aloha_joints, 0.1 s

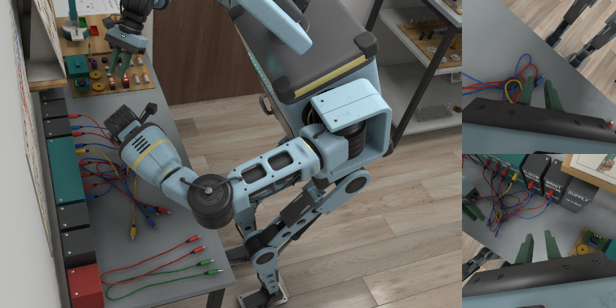R joints 113 74 -83 126 84 -63 11, 482 -275 184, 38 33 -86, 66 -75 1, 23. L joints 100 13 -82 83 101 -88 -82, 428 -29 75, -43 -23 -87, -48 88 1, 23. Torso joints 387. Base. Camera 668 898 1110, -32 -62 -72, -94 33 13
[1.743, 0.220, -1.427, 1.457, 1.757, -1.539, -1.426, 0.21, 1.971, 1.295, -1.443, 2.193, 1.466, -1.092, 0.191, 0.21, 0.387, 0.000, 0.000, 0.000]

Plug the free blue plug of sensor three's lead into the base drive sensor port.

[1.735, 0.186, -1.444, 1.409, 1.743, -1.567, -1.530, 0.21, 1.972, 1.292, -1.443, 2.193, 1.463, -1.098, 0.194, 0.21, 0.387, 0.000, 0.000, 0.000]
